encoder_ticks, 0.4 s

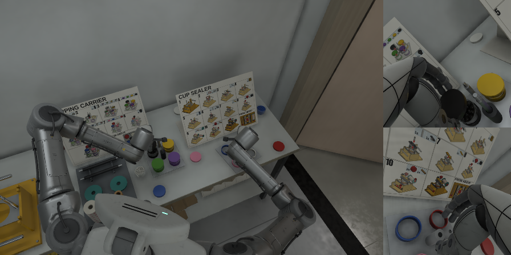R joints 40 46 -40 107 31 -81 56, 694 -256 93, -1 0 -100, 100 -7 -1, 44, tips 14 20 134, 26 81 136, 7 81 135, -11 44 72. L joints 92 55 -113 125 42 -73 127, 615 173 117, 1 1 -100, -94 -35 -1, 54, tips 12 -11 133, 25 -81 135, 7 -81 135, -11 -44 67. Torso joints 653. Base. Camera -43 -146 1203, 58 10 -81, 16 -99 -1
2498,2566,1588,3262,2401,1125,2683,44,14,20,134,26,81,136,7,81,135,-11,44,72,3098,2674,766,3474,2524,1214,3488,54,12,-11,133,25,-81,135,7,-81,135,-11,-44,67,653,0,0,2048

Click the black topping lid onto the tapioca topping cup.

2494,2565,1587,3258,2388,1127,2689,44,13,21,134,26,81,136,7,80,135,-11,44,72,3098,2673,766,3474,2525,1214,3487,39,12,-15,133,26,-80,135,6,-80,135,-11,-44,67,653,0,0,2048
